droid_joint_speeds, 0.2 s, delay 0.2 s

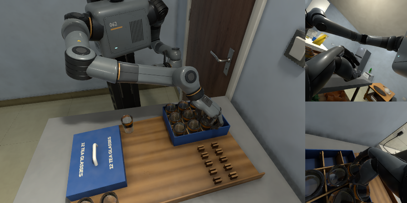R joints 81 34 -89 90 52 -50 65, 641 66 89, 0 1 -100, 91 41 0, 42, tips 17 18 123, 26 77 124, 6 77 124, -13 42 57. L joints -37 15 -14 142 102 -70 -17, 245 -10 148, -42 -89 -15, -76 44 -47, 15, tips 17 -31 123, 25 -63 124, 6 -63 124, -14 -63 121. Torso joints 681. Camera 916 -343 627, -64 37 -68, 54 84 -5

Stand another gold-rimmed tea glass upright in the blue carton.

[0.00, 0.00, 0.00, 0.00, 0.00, 0.00, 0.00, 0.49, -0.002, -0.024, 0.001, 0.000, 0.016, 0.001, 0.000, 0.016, 0.002, 0.000, 0.000, 0.000, 0.00, 0.00, 0.00, 0.00, 0.00, 0.00, 0.00, 0.84, 0.000, 0.000, 0.000, 0.000, 0.000, 0.000, 0.000, 0.000, 0.000, 0.000, 0.000, 0.000, 0.000]
